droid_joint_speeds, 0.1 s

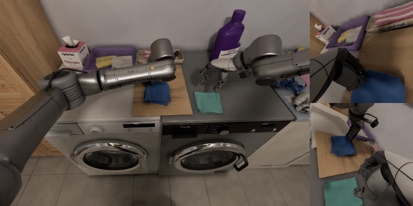R joints 104 75 -126 120 63 -13 39, 620 -238 113, 4 4 -100, 70 72 5, 39, tips 14 23 134, 25 79 135, 7 78 135, -11 79 132. L joints 69 22 -68 88 43 -107 116, 697 23 53, -6 -6 -100, -71 -70 9, 0, tips 18 -47 132, 25 -61 135, 6 -63 135, -11 -59 132. Torso joints 705. Base. Head 0 49. Camera 135 -2 551, 66 0 -76, 0 -100 0

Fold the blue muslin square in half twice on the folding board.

[0.00, 0.00, 0.00, 0.00, 0.00, 0.00, 0.00, 0.62, 0.000, 0.000, 0.000, 0.000, 0.000, 0.000, 0.000, 0.000, 0.000, 0.000, 0.000, 0.000, 0.00, 0.00, 0.06, 0.00, 0.06, 0.00, -0.02, 1.00, 0.000, 0.000, 0.000, 0.000, 0.000, 0.000, 0.000, 0.000, 0.000, 0.000, 0.000, 0.000, 0.000, 0.000, 0.000, 0.00, 0.00, 0.00]
